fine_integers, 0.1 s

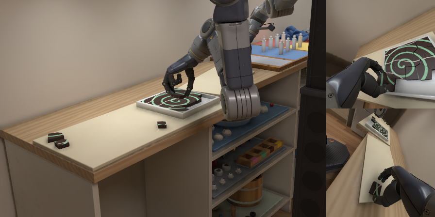R 484 -504 44, 1 1 -100, 24 97 1, 48, tips 15 16 125, 23 78 126, 6 78 125, -10 40 66, -21 39 59. L 356 81 92, 2 1 -100, -89 -45 -2, 33, tips 15 -22 124, 23 -70 125, 7 -69 125, -10 -43 56, -22 -42 51. Base. Camera -543 1140 532, 64 -69 -34, -74 -67 -4
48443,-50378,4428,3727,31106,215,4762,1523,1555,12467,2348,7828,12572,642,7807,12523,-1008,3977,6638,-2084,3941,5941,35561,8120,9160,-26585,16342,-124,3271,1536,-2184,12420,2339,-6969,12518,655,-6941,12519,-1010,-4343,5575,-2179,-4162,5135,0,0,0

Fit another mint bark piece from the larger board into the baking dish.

48445,-50364,4434,3727,31107,216,4778,1507,1532,12467,2350,7810,12571,645,7798,12525,-1015,3975,6650,-2061,3944,5945,35875,3507,9127,-25772,17599,-118,1817,1532,-2939,12260,2357,-6596,12454,638,-6640,12384,-1023,-4374,5548,-2138,-4160,5139,-17,2,0
